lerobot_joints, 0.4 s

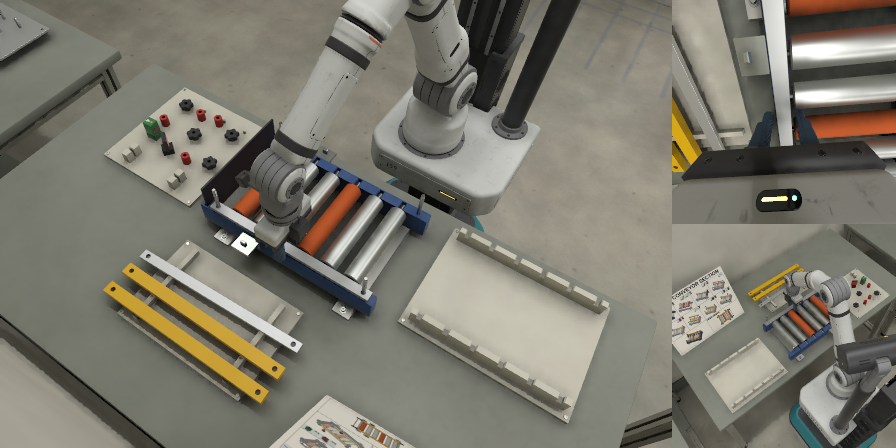R joints 8 24 108 -1 48 81, 552 -70 892, -1 -1 -100, -100 -2 1, 32. Torso joints 416. Base. Camera 910 269 1722, -46 -29 -84, -56 83 2
{"j1.pos": 7.9, "j2.pos": 24.2, "j3.pos": 108.0, "j4.pos": -0.7, "j5.pos": 48.1, "j6.pos": 81.2, "grip.pos": 29, "t1.pos": 416.2, "forward.pos": 0.0, "left.pos": 0.0, "turn_left.pos": 0.0}

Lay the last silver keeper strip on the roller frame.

{"j1.pos": 7.9, "j2.pos": 23.3, "j3.pos": 106.5, "j4.pos": -0.7, "j5.pos": 50.4, "j6.pos": 81.1, "grip.pos": 29, "t1.pos": 416.2, "forward.pos": 0.0, "left.pos": 0.0, "turn_left.pos": 0.0}
